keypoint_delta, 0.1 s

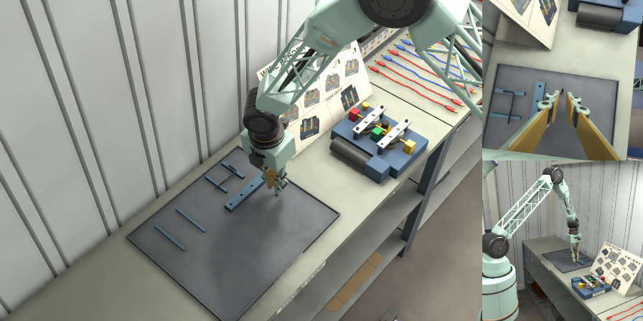R 66 1247 985, 12 98 13, 74 0 -67, 19. Base. Camera 2099, -2 76 65, 100 3 0

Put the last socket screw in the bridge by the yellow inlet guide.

R510499514476504472476504472 B500500500
